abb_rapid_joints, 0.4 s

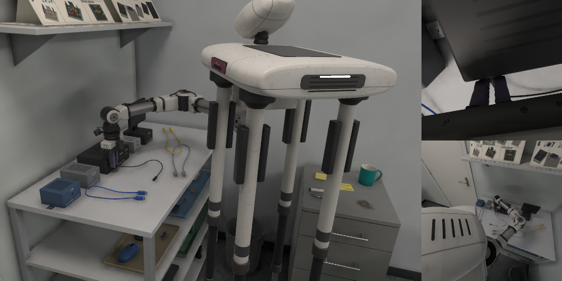R joints -24 90 -93 89 91 -87 55, 443 520 42, 0 -1 -100, 85 -53 0, 10. Torso joints 606. Base. Camera -950 537 686, 89 -29 -36, -30 -95 4
MoveAbsJ [-24.1,90.2,-93.3,89.3,90.7,-87.2,55.5], vmax, fine, tool0;
g_MoveTo 9.7;
Set_torso [606.2];
Set_base [0.0,0.0,0.0];

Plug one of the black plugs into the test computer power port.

MoveAbsJ [-23.6,90.3,-93.2,90.2,89.9,-86.6,56.0], vmax, fine, tool0;
g_MoveTo 0.1;
Set_base [-0.1,0.2,0.0];
